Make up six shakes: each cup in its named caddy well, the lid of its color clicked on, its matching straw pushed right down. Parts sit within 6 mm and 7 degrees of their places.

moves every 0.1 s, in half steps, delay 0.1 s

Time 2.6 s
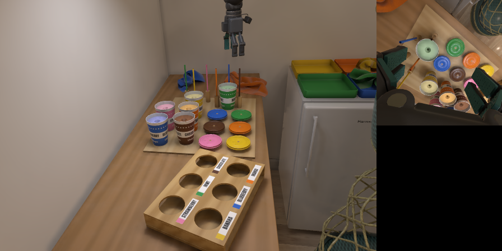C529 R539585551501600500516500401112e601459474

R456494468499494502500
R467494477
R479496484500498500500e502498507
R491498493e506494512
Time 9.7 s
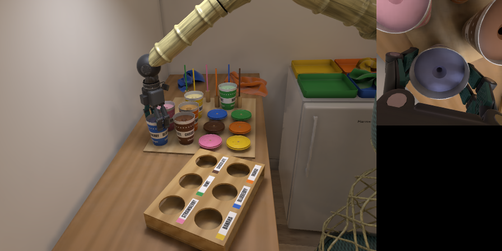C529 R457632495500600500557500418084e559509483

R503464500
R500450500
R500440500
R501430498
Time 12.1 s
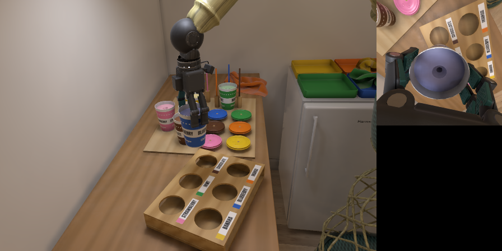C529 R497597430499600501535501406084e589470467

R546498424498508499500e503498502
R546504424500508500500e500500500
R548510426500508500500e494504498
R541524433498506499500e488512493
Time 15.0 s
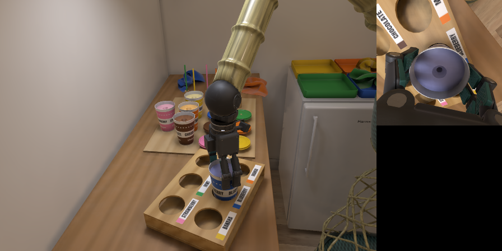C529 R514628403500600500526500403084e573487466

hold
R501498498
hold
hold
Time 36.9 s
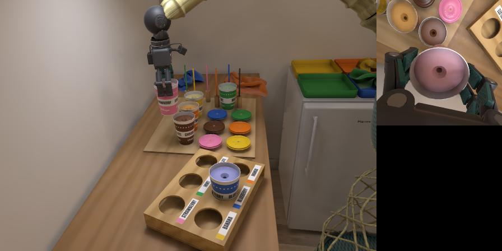C529 R472593479501600500499500400085e577486511

R505498412499492502500e489500459
R505496412500492500500e487504457
R503496411500492500500e488504453
R503498411500492500500e488504450
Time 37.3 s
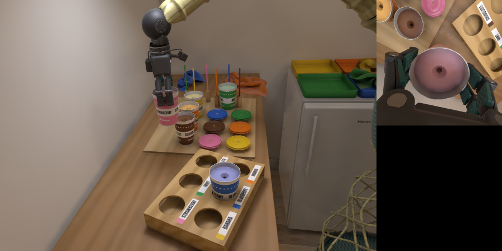C529 R473593460500600500505500400085e574487501

R504498410500492500500e488506450
R503498411500492500500
R504498410499492502500
R504496410499492502500
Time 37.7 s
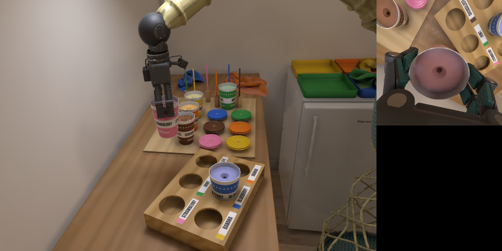C529 R473593440500600501511501401085e572488489

R506496411500492500500
R504498410500492500500
R501498410500492500500e488518450
R503498411500492500500
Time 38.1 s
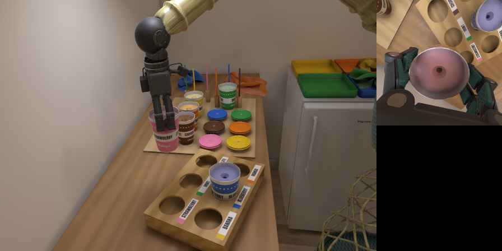C529 R474593420500600501517501402085e569491477

R503498414497492500500
R506500421497494500500
R506504431500494500500
R504508442500494500500
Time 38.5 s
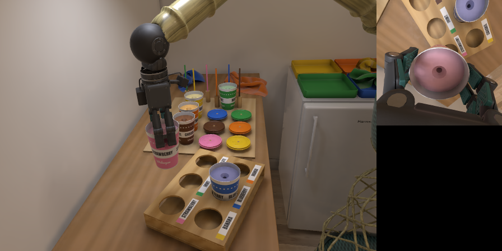C529 R475593402500600500523500403085e568496466

R502512456
R502514471499498502500e488522493
R501514486e485522509
R502510494e487518513
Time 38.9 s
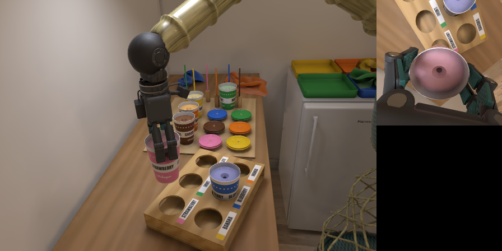C529 R475597393500600500525500403085e565500463

R501502498e494508508
Re496502502
hold
hold
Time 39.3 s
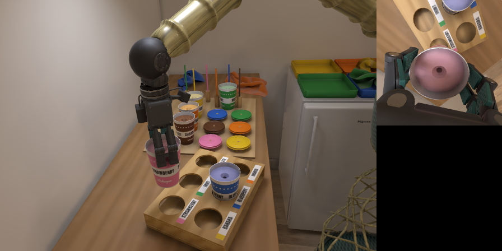C529 R475598393500600500525500403085e565501464

hold
hold
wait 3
R502502501
R502506501
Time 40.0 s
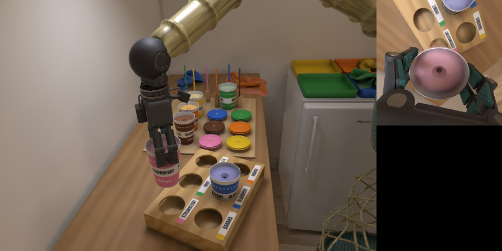C529 R475598393500600500525500403085e565501464

R502516501
R500524500
R500536500
R500542500
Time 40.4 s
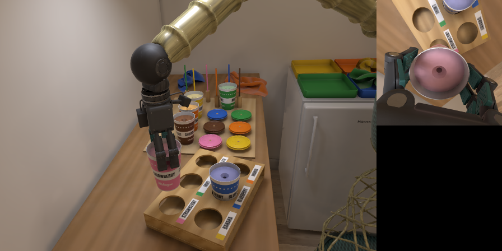C529 R475603393500600500525500403085e563504464

R502550501
R502554501e486528499
R503552500e480536510
R503548500e479538517
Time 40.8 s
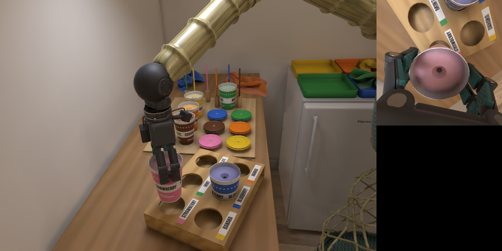C529 R475614393500600500525500403085e560510464

R502542501e483532512
R502538501e488524503
R500530500e492516497
R501526498e492514497
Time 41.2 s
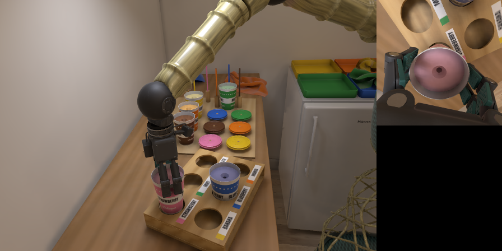C529 R475624394500600500525500403085e557516465

R503520500
R502514501
R502508501
R500504500
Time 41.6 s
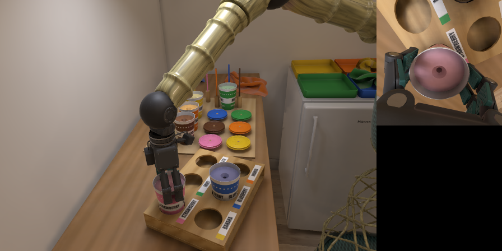C529 R476629393500600500525500403085e557518465

hold
hold
hold
R500500500
R500502500
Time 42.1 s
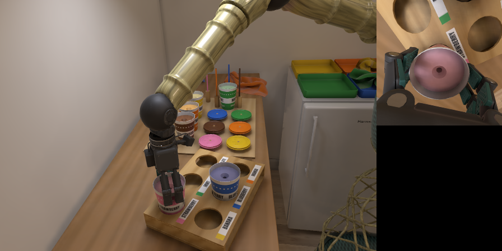C529 R475629393500600500525500403085e556518465

R500504500
R502504501
R500498500
R500496500
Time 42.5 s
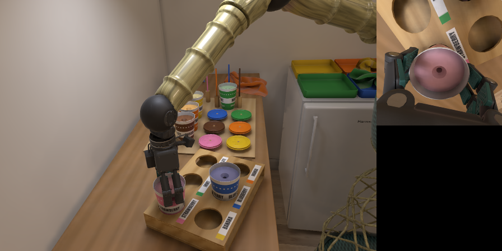C529 R476630393500600500525500403085e556518465

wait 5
R502498501
R500500500
R500502500
R500504500
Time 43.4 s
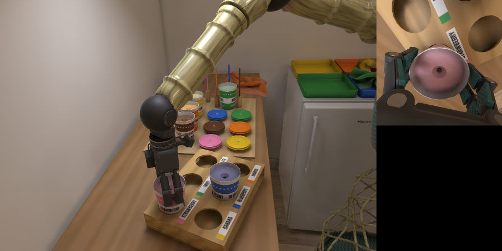C529 R475630393500600500525500403085e556519464

R500498500
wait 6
R502500501
R502502501
hold
R500504500
hold
hold
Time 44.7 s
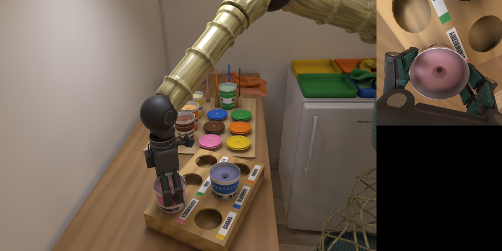C529 R475630393500600500525500403085e556518464

R503504500
hold
R498504499
hold
hold
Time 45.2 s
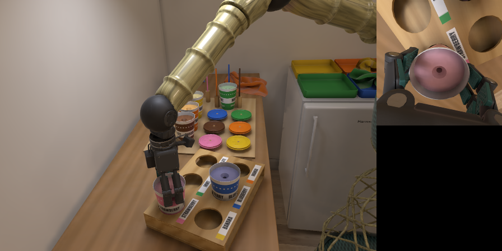C529 R475630393500600500525500403085e556519464

R500504503
hold
R503504502
R505504504
hold
R500504500
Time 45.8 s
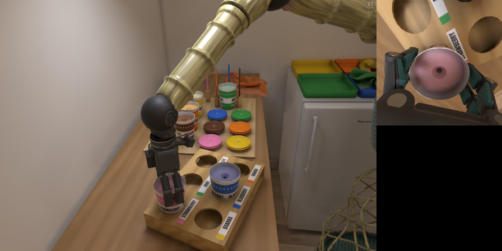C529 R476630394500600500526500403085e557518465

hold
R500504500501498498500
hold
R500504500500498500500
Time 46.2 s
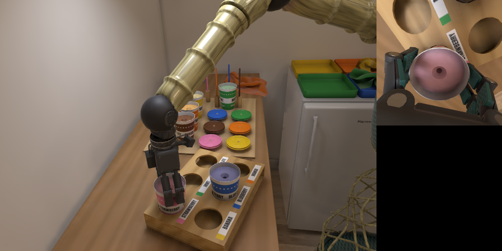C529 R476630394500600500526500404085e556518464

hold
hold
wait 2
R500504497502500501500
R499504494
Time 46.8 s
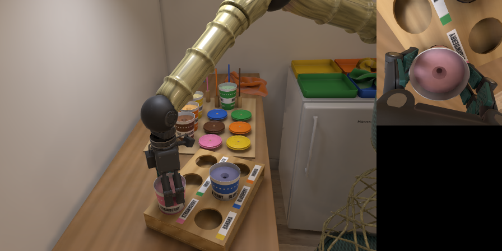C529 R476630394500600500527500404084e556518464

hold
R499504494
R501504493
R501504493
